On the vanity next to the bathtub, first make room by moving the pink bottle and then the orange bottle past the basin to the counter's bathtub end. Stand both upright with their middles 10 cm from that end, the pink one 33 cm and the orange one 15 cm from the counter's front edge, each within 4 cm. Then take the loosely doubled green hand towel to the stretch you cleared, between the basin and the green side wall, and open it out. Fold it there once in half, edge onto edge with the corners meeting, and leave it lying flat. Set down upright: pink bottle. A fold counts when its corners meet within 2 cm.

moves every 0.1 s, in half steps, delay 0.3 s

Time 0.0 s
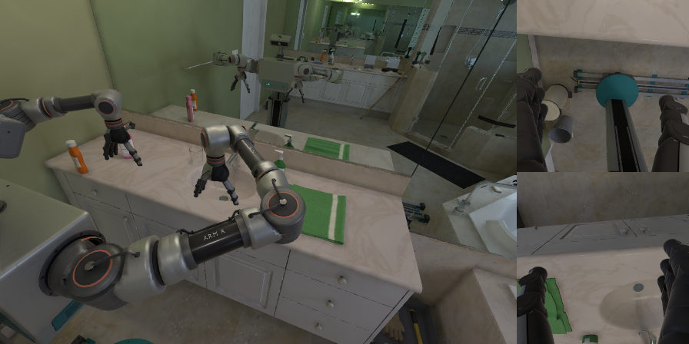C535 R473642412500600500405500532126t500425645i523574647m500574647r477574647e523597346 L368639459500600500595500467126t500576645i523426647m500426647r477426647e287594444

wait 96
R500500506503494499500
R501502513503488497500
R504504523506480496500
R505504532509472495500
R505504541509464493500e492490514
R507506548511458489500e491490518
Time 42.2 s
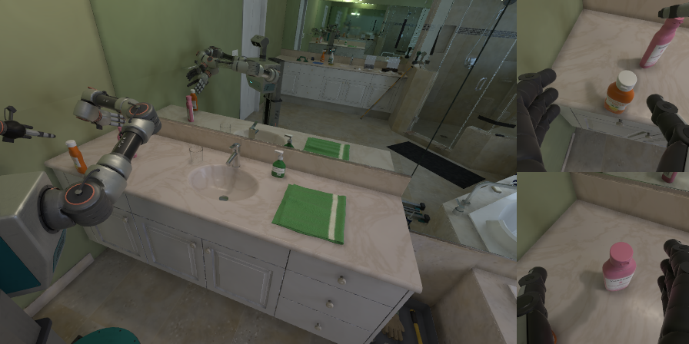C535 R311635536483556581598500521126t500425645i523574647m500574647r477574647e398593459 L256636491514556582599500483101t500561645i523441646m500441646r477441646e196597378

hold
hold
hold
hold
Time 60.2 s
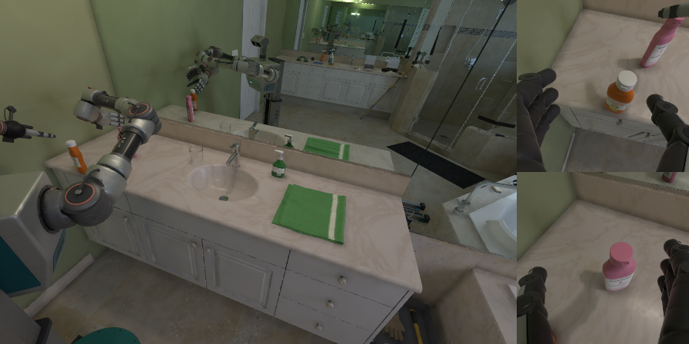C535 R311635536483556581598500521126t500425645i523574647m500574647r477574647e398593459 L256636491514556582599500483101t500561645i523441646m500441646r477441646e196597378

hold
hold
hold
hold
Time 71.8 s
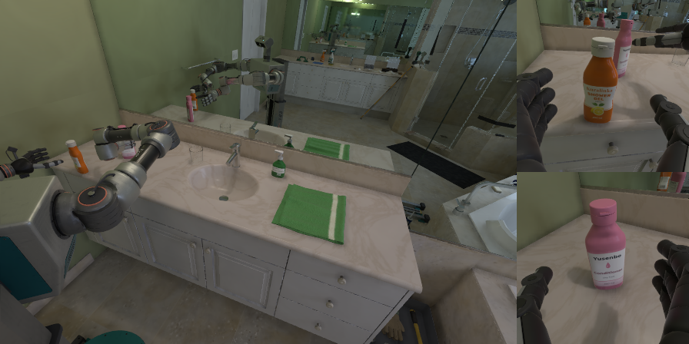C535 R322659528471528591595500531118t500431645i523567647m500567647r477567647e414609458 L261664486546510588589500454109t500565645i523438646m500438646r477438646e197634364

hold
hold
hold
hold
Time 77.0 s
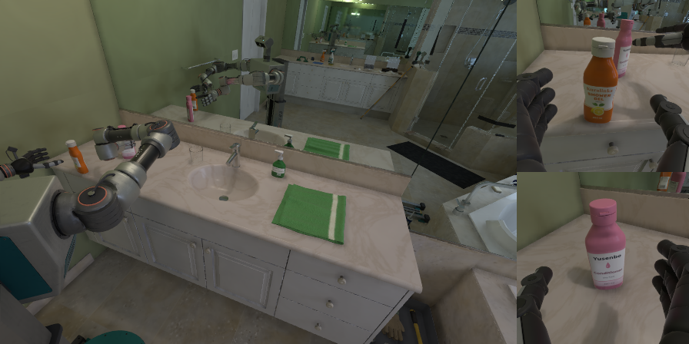C535 R322659529471528591595500531118t500431645i523567647m500567647r477567647e414609458 L261664486545510588589500454109t500565645i523438646m500438646r477438646e197634364

R491520533t500505501i500498501m500498501r500498501 L514522529
R484530552t500502500i500498500m500498500r500498500 L520536547
R479536563t500503500r500499500 L527542558i500501500m500501500r500501500
R481532564t500507502i500496501m500497501r500497501 L530534559499498502500
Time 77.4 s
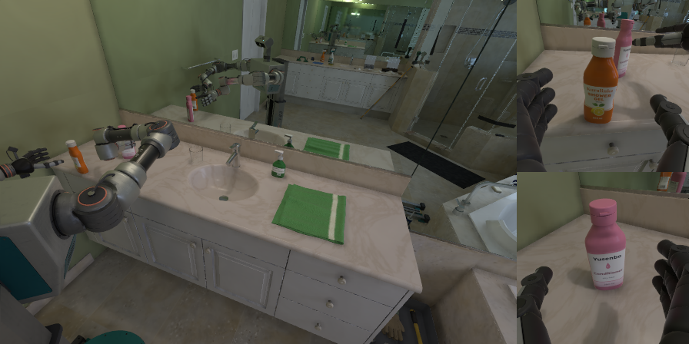C535 R321659530471528591595500531118t500432645i523567647m500567647r477567647e413609458 L261665487546510588589500454109t500564645i523438646m500438646r477438646e198635365

R482524555t500511502i500494501m500494501r500495501 L528522554
R486514542t500497499i500501499m500500499r500500499 L522510541
R490508530i500503499m500502499 L515504527
R496504516t500493498r500503499 L506500513
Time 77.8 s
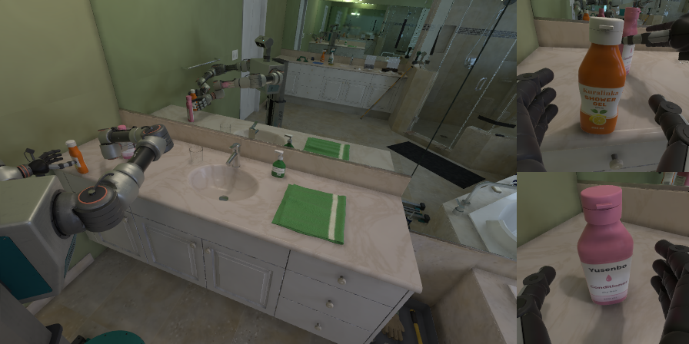C535 R317667544471528591595500530109t500437646i523563647m500564647r477564648e403616460 L268674500546511588589500454106t500563644i523439646m500439646r477439646e208639379

R499500504
Re499492497 L500500500
L500500500
hold
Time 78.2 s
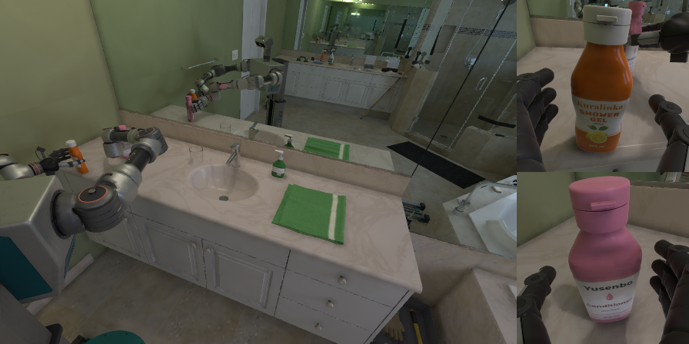C535 R315669550471528591595500530112t500435645i523564647m500564647r477564647e400618460 L271675505545511589589500454106t500563644i523439646m500439646r477439646e211639383

hold
hold
hold
hold
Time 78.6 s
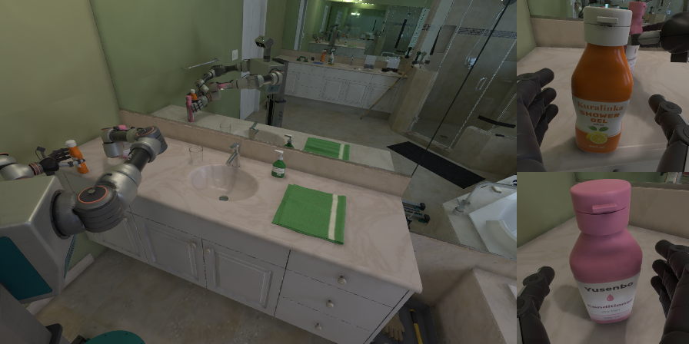C535 R315669550471528591595500531113t500434645i523565647m500565647r477565647e399617460 L271674505545511589589500455106t500563644i523439646m500439646r477439646e212639383

hold
hold
hold
hold
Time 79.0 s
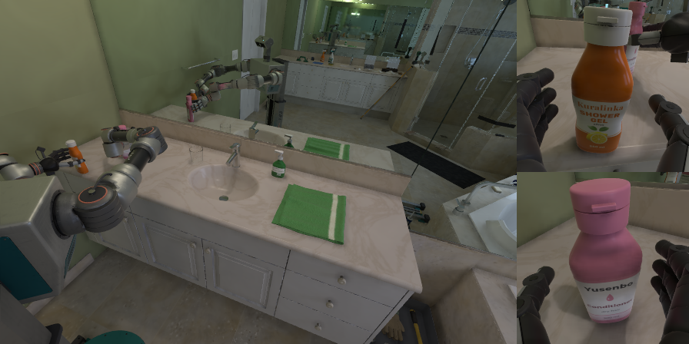C535 R315669550471528591595500531113t500434645i523565647m500565647r477565647e399617460 L271674505545511589589501455106t500563644i523439646m500439646r477439646e211639383

hold
hold
hold
hold
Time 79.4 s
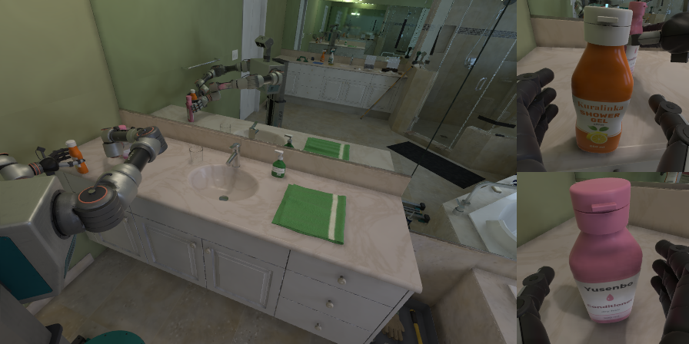C535 R315669550471528591595500531113t500434645i523565647m500565647r477565647e399617460 L271675505545511589589501455106t500563644i523439646m500439646r477439646e211639383

hold
hold
hold
hold
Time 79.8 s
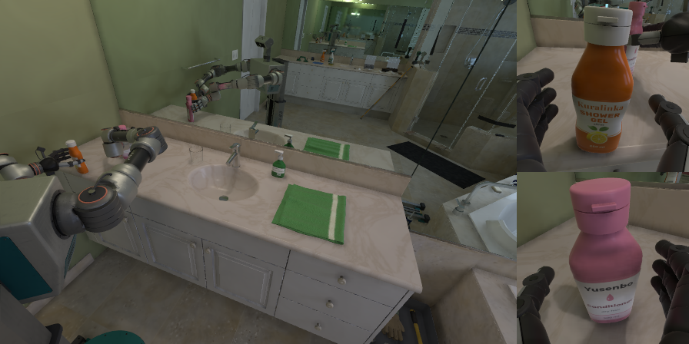C535 R315669550471528591595500531113t500434645i523565647m500565647r477565647e399617460 L271675505545511589589501455106t500563644i523439646m500439646r477439646e211639383

hold
hold
hold
hold
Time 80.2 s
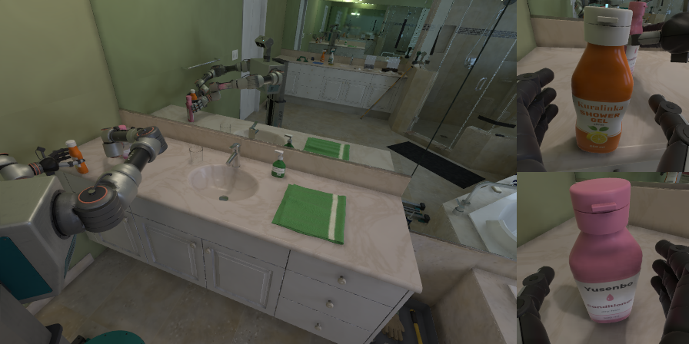C535 R315669550471528591595500531113t500434645i523565647m500565647r477565647e399617460 L271675505545511589589501455106t500563644i523439646m500439646r477439646e211639383

hold
hold
hold
hold
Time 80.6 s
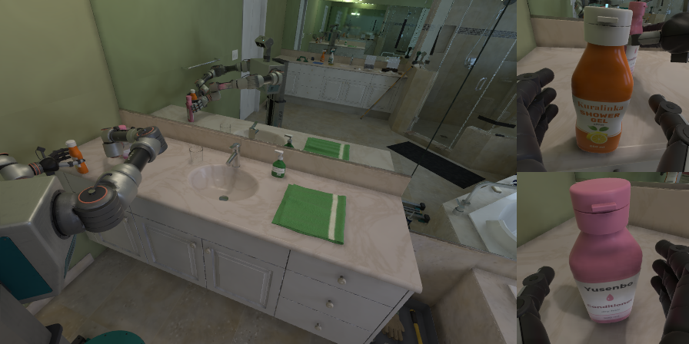C535 R315669550471528591595500531113t500434645i523565647m500565647r477565647e399617460 L271675505545511589589501455106t500563644i523439646m500439646r477439646e211639383

hold
hold
hold
hold
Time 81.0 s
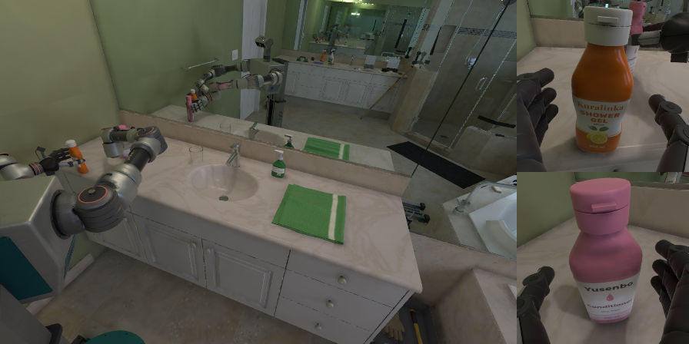C535 R315669550471528591595500531113t500434645i523565647m500565647r477565647e399617460 L271675505545511589589501455106t500563644i523439646m500439646r477439646e211639383

hold
hold
hold
hold
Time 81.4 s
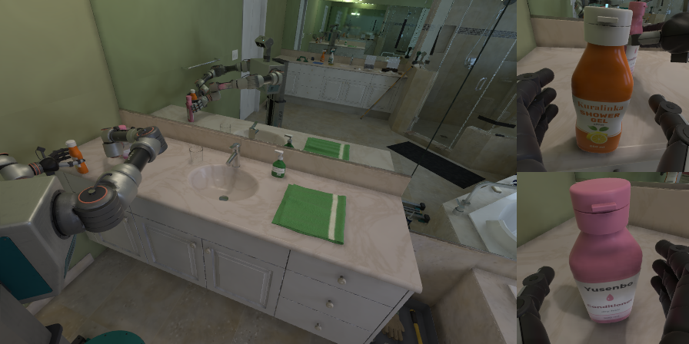C535 R315669550471528591595500531113t500434645i523565647m500565647r477565647e399617460 L271675505545511589589501455106t500563644i523439646m500439646r477439646e211639383

hold
hold
hold
hold
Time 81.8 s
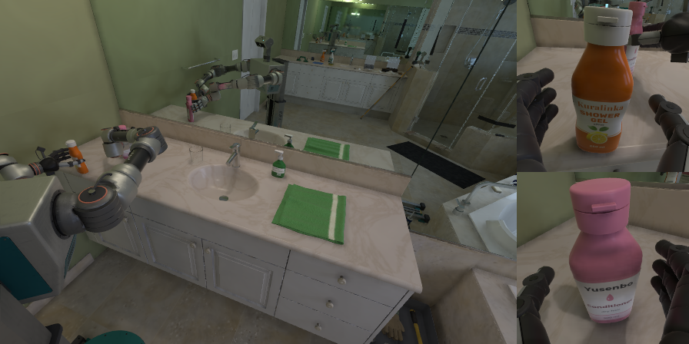C535 R315669550471528591595500531113t500434645i523565647m500565647r477565647e399617460 L271675505545511589589501455106t500563644i523439646m500439646r477439646e211639383

hold
hold
hold
hold
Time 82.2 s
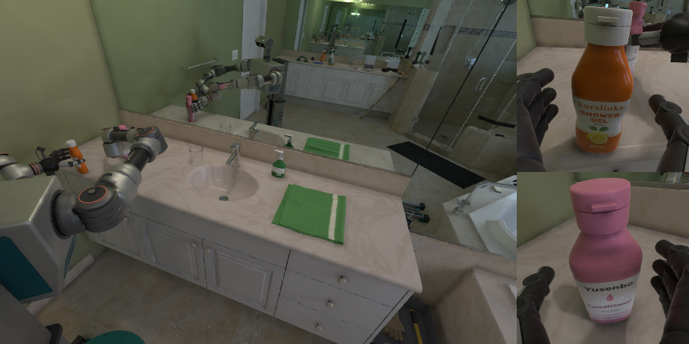C535 R315669550471528591595500531113t500434645i523565647m500565647r477565647e399617460 L271675505545511589589501455106t500563644i523439646m500439646r477439646e211639383

hold
hold
hold
hold
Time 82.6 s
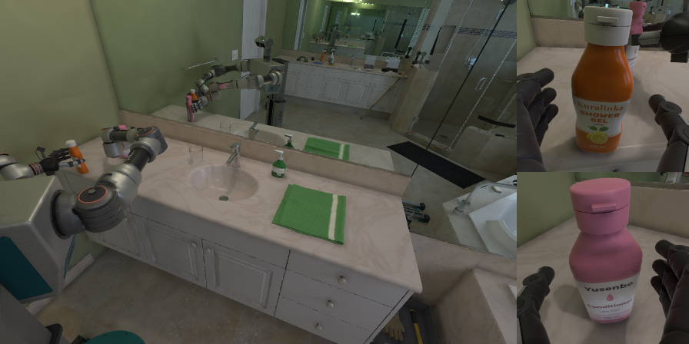C535 R315669550471528591595500531113t500434645i523565647m500565647r477565647e399617460 L271675505545511589589501455106t500563644i523439646m500439646r477439646e211639383

hold
hold
hold
hold
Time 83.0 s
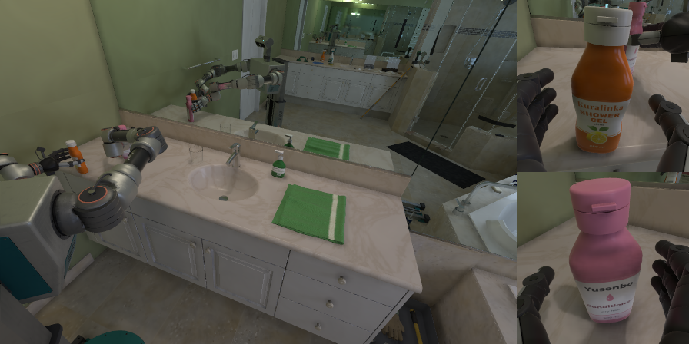C535 R315669550471528591595500531113t500434645i523565647m500565647r477565647e399617460 L271675505545511589589501455106t500563644i523439646m500439646r477439646e211639383

hold
hold
hold
hold
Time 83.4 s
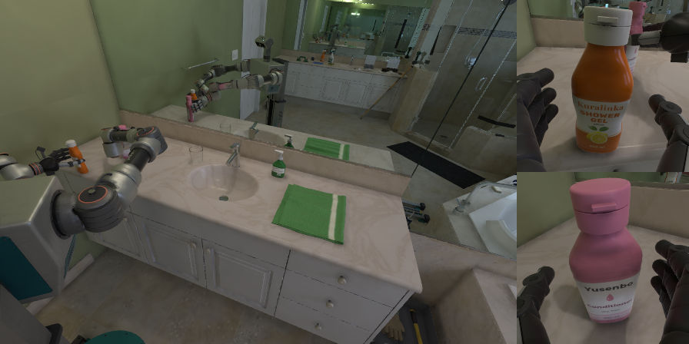C535 R315669550471528591595500531113t500434645i523565647m500565647r477565647e399617460 L271675505545511589589501455106t500563644i523439646m500439646r477439646e211639383

hold
hold
hold
hold
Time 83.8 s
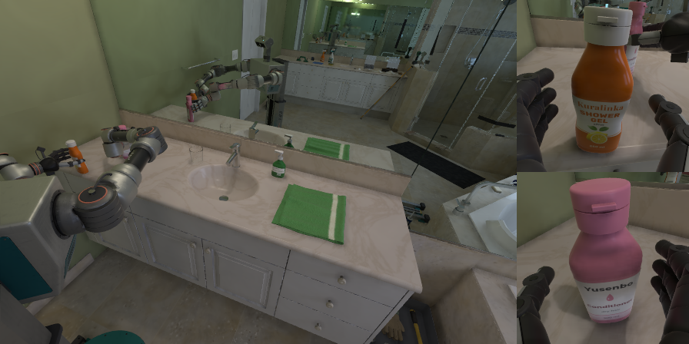C535 R315669550471528591595500531113t500434645i523565647m500565647r477565647e399617460 L271675505545511589589501455106t500563644i523439646m500439646r477439646e211639383

hold
Rt500505500i500496500m500496500r500496500 Lt500496500i500504500m500504500r500504500
Rt500506500i500495500m500495500r500495500 Lt500495500i500506500m500506500r500506500
Ri500495500m500495500r500495500
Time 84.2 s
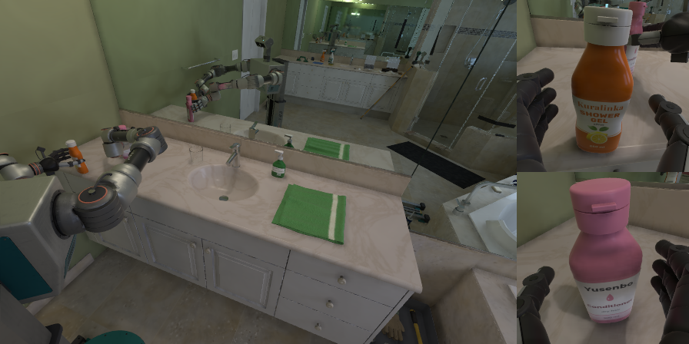C535 R315669550471528591595500531113t500434645i523565647m500565647r477565647e399617460 L271675505545511589589501455106t500563644i523439646m500439646r477439646e211639383

Ri500495500m500495500r500495500 Lt500497500i500506500m500506500r500506500
Ri500495500m500495500r500495500 Lt500497500i500506500m500506500r500506500
Rt500502500i500495500m500495500r500495500 Li500506500m500506500r500506500
Rt500502500i500495500m500495500r500495500 Lt500496500i500506500m500506500r500506500
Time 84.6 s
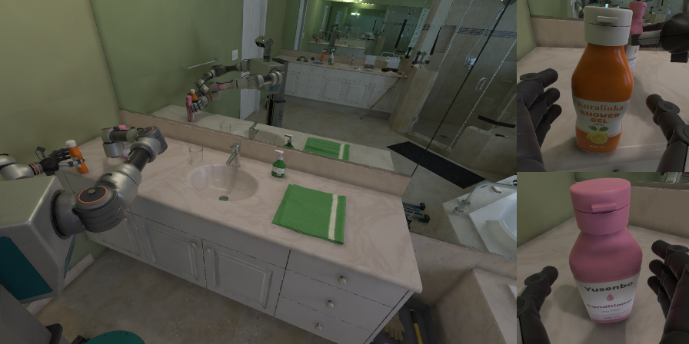C535 R315669550471528591595500531103t500439645i523560647m500560647r477560647e399617460 L271675505545511589589501455097t500559644i523444646m500444646r477444646e211639383

Rt500503500i500495500m500495500r500495500 Lt500496500i500506500m500506500r500506500
Rt500504500i500495500m500495500r500495500 Lt500495500i500506500m500506500r500506500
Rt500504500i500495500m500495500r500495500 Lt500495500i500506500m500506500r500506500
Rt500504500i500495500m500495500r500495500 Lt500495500i500505500m500505500r500505500
